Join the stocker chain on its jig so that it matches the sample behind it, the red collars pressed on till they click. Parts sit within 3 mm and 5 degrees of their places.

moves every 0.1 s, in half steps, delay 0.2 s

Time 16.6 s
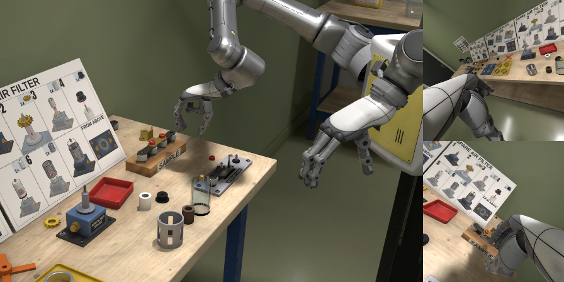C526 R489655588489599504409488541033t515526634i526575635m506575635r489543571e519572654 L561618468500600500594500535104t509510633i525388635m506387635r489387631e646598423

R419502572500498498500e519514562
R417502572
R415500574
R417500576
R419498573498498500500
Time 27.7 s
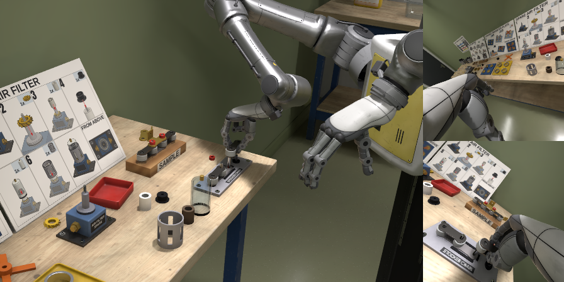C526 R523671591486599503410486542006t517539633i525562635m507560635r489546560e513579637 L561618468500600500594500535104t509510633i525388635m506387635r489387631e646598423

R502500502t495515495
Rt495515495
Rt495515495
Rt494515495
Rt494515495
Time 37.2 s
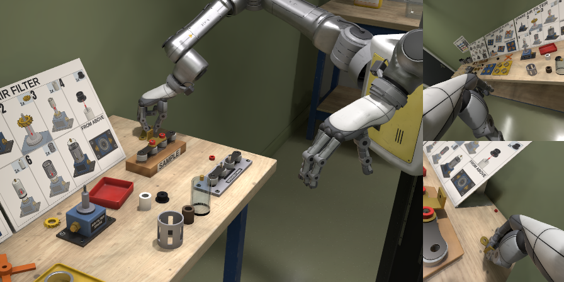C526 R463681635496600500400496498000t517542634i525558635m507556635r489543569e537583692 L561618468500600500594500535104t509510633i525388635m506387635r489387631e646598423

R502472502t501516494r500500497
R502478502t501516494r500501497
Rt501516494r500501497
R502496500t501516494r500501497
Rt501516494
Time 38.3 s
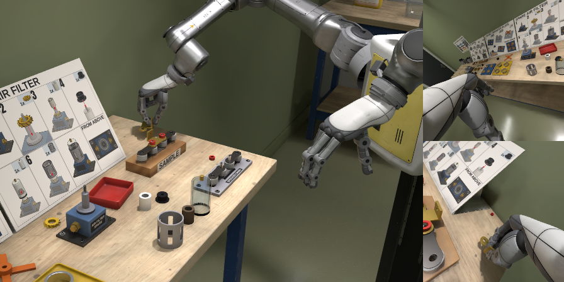C526 R463672635496600500400496502000t517542634i526558635m507556635r489546561e540580693 L561618468500600500594500535104t509510633i525388635m506387635r489387631e646598423

R515462485500548498500t501516494
R517468482499550496500t501516494
R521472482499552496500t501516495
R524476477500552498500t500516495
R525480473500552498500t500516494
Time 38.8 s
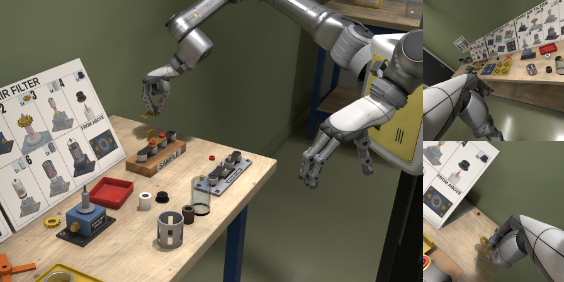C526 R466662631497600499408498539000t517542634i526558635m507556635r489547560e537575688 L561618468500600500594500535104t509510633i525388635m506387635r489387631e646598423

R525482473499552496500t500516494e465486440
R525486474499550496500t500516494
R527488474501550496500t500516494
R527488474501552496500t500516494
R525490473499552496500t500516494
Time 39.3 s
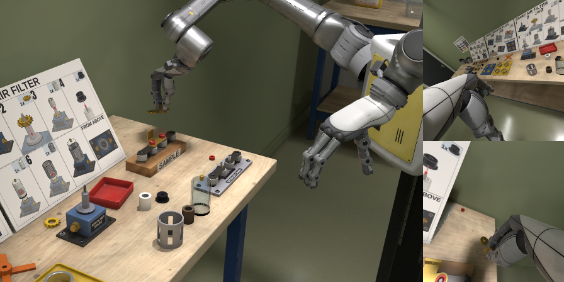C526 R472657625498600498435501576000t517542634i526558635m507556635r489547560e529572676 L561618468500600500594500535104t509510633i525388635m506387635r489387631e646598423

R527492472499552496500t500516494
R527494474501550496500t500516494
R527494474501550496500t500516494
R527496474499552496500t500516494e479510455
R527498474499552496500t500516494e481508457
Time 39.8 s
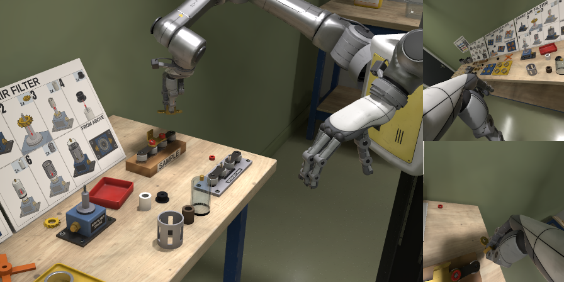C526 R479655617500600498480502598000t517542634i526558635m507556635r489547560e522573662 L561618468500600500594500535104t509510633i525388635m506387635r489387631e646598423

R528498476501552496500t500516494e481512459
R530500476501550496500t500516494e486504462
R530500476499550496500t500516494e491498465
R530498476499550496500t500516494e490504471
R528498478501552496500t500516494i498492497e490514480
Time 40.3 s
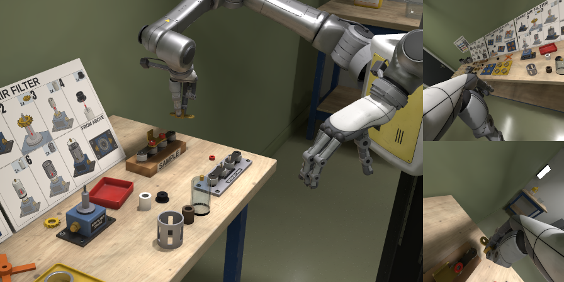C526 R485654611502600498522502598000t517542634i526558635m507556635r489547560e519574655 L561618468500600500594500535104t509510633i525388635m506387635r489387631e646598423

R526500476501552496500t500516494e489520484
R526502476499550494500t500516494e489520488
R529502474499550494500t500516494
R531502473501550496500t500516494
R530502476501552496500t500516494
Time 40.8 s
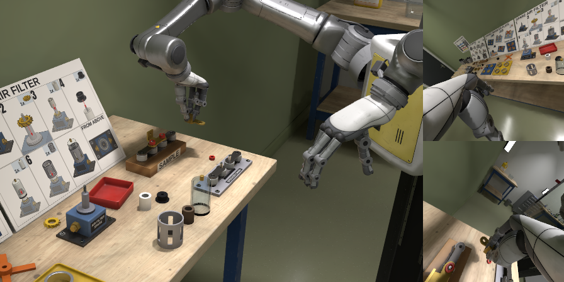C526 R492654604504600497563500577000t517542634i526558635m507556635r489547560e517576650 L561618468500600500594500535104t509510633i525388635m506387635r489387631e646598423

R526502476501552496500t500516494
R523504475499552496500t500516494
R523504475499550496500t500516494
R526504478501550496500t500516494e501510514
R528504478501552496500t500516494e502512520
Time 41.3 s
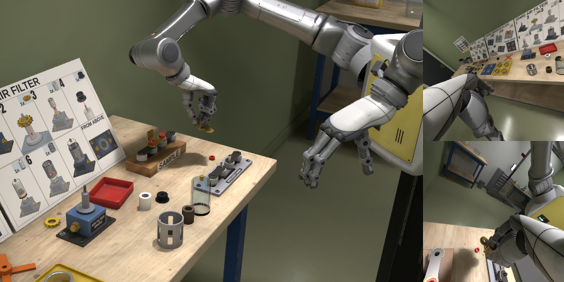C526 R499655597506600497591496541000t517542634i526558635m507556635r489547560e516579652 L561618468500600500594500535104t509510633i525388635m506387635r489387631e646597423

R530504476501552496500t499516494e503516524
R529506474501552496500t499516494
R529508474501552496500t499516494
R529516472501548496500t499516494
R531526471499542496500t499516494
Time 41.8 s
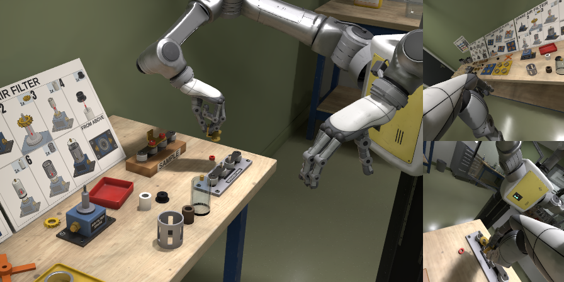C526 R506657590508600497600492496000t517542634i526558635m507556635r489547560e517582657 L561618468500600500594500535104t509510633i525388635m506387635r489387631e646598423

R526538476499532496500t499516494
R516544487500518498500t499516494
R507536494498508500500t499516494
R504518499t499516494
Rt499516494
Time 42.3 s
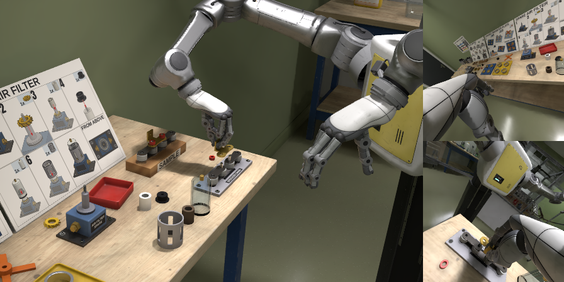C526 R512666583510599496593490464000t517542634i526558635m507556635r489547560e517587661 L561618468500600500594500535104t509510633i525388635m506387635r489387631e646598423

R503498504t499516494
Rt499516494
Rt499516494m499491496
Rt499516494
R501498504t499516494
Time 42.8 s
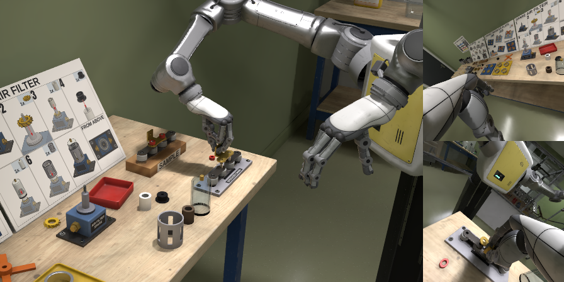C526 R512667583509599495593490464000t517542634i526558635m507556635r489547560e517587661 L561618468500600500594500535104t509510633i525388635m506387635r489387631e646598423

Rt499516494
Rt499516494
Rt499516494
Rt499516494
Rt499516494
R502500502498500500500t499516494
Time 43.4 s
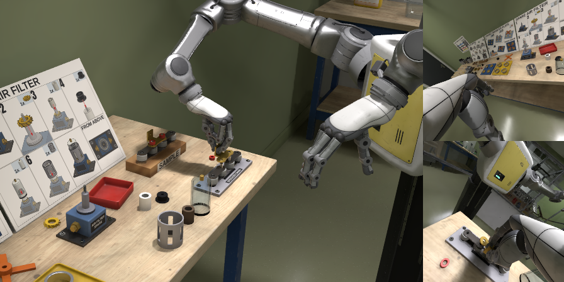C526 R512667583509599495593490464000t517542634i526558635m508556636r489547560e517587661 L561618468500600500594500535104t509510633i525388635m506387635r489387631e646598423

R504502499496500499500t499516494
R504502501t499516494
R502502502t499516494
R502502500t499516494
R502502500t499516494
R500504498t499516494
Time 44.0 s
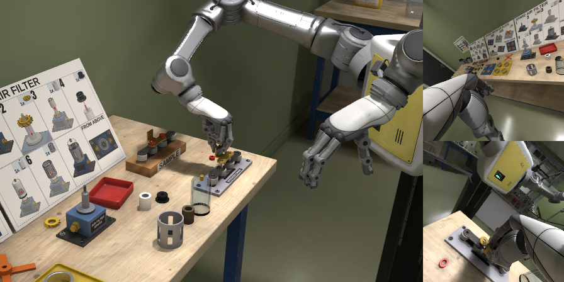C526 R512668583510599493593488464000t517542634i526558635m508556636r489547560e517588662 L561618468500600500594500535104t509510633i525388635m506387635r489387631e646598423

R500504498t499516494
R502502500t499516494
R505500503t499516494m498491495
R505502505t499516494
R503502505t499516494
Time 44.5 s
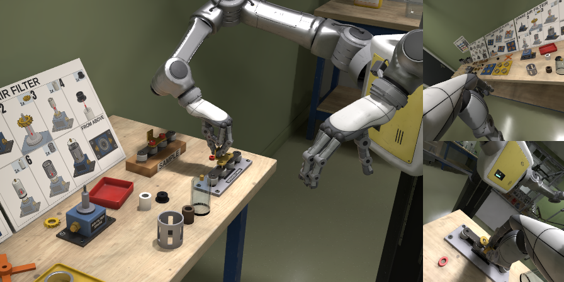C526 R512669582510599493593488464000t517542634i526558635m507556636r489547560e516589661 L561618468500600500594500535104t509510633i525388635m506387635r489387631e646598423

R501502504t499516494m500491495
R498500502t498516494
R500502500t498516494
R504502501t498516494
R504502501t498516494
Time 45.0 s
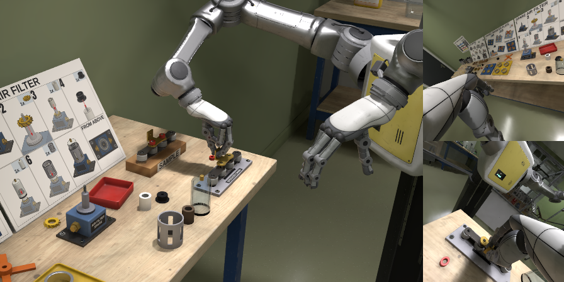C526 R512670583510599493593488464000t517542634i526558635m507556635r489547560e516589662 L561618468500600500594500535104t509510633i525388635m506387635r489387631e646598423

Rt498516494
Rt498516494
Rt498516494
Rt498516494
R503502504t498516494
R503504504t498516494
R502506502t498516494
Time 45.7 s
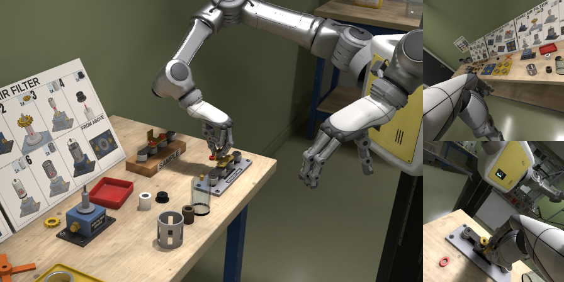C526 R512671583510599493593488464000t517541634i526558635m507556635r489547560e516590662 L561618468500600500594500535104t509510633i525388635m506387635r489387631e646598423

R502506500t498512496i499494498m499494497
Rt499504499i499498499m500498499
Rt500499500i500501500m500501500
hold
Rt500499500i500501500m500501500
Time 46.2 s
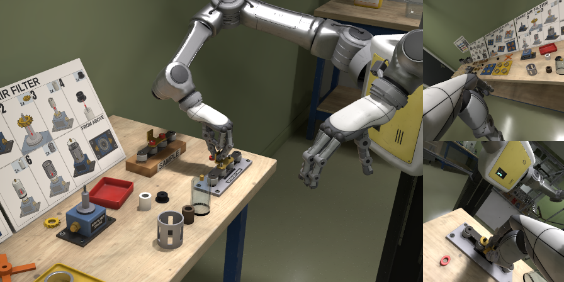C526 R512672582510599493593488464001t517540635i526558635m508557636r489547560e516590661 L561618468500600500594500535104t509510633i525388635m506387635r489387631e646598423

Ri500501500
Rt500498500i500503500m500503500
Rt499494499i500507500m500508499r500499503
Rt499491499i500509500m500512499r500499506
Rt499494500m500509500
Rr500499506
